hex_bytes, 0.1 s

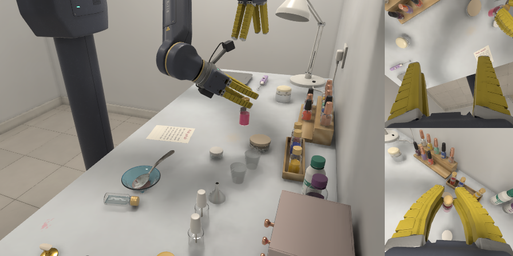R 153 305 752, 83 53 20, 23 0 -97, 20. L 185 175 958, 0 100 0, -66 0 -75, 110. Camera 481, -1 47 88, 100 3 0

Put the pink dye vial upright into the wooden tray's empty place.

8768AC8C57447E7877E8F800800800800800800002
